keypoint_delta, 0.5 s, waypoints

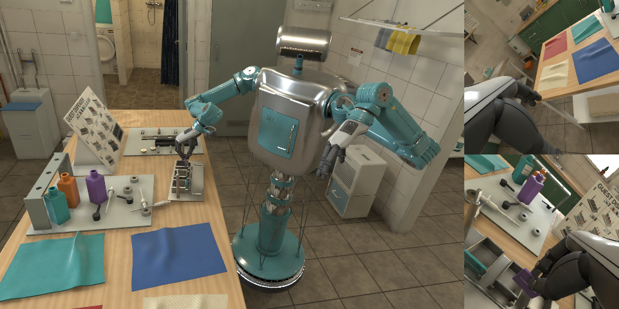R -149 626 1052, 0 100 0, -99 0 -11, 0, tips 16 38 124, 21 52 125, 3 51 125. L 317 408 690, 0 100 0, 71 0 70, 96, tips 15 12 123, 21 -106 124, 4 -106 125. Base. Camera 740, 4 49 87, 100 -8 0

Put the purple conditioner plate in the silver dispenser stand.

R512520490500500500500500500t500517494i499492495m501493497 L501500500499500500499499500 B500499500
